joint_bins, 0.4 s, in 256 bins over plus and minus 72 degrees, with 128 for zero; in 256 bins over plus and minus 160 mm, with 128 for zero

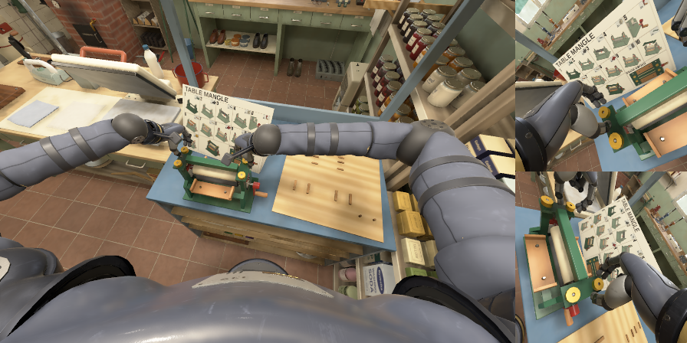R joints 74 18 -96 105 40 -64 63, 481 67 226, 0 -1 -100, 82 57 -1, 36, tips 15 21 124, 24 72 125, 7 72 125, -10 40 63, -21 40 56. L joints 54 69 -72 113 49 -52 43, 516 293 226, -1 0 -100, -98 19 1, 36, tips 15 -22 124, 24 -72 126, 6 -72 126, -10 -41 62, -21 -39 57. Torso joints 911. Base. Camera 118 4 747, 52 3 -85, 6 -100 0

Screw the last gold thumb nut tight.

135 132 123 119 162 159 69 96 128 128 128 128 128 128 128 128 128 128 129 129 127 128 130 124 118 132 133 104 93 178 96 128 128 128 128 128 128 128 128 128 128 128 130 128 127 128 128 128 128 128
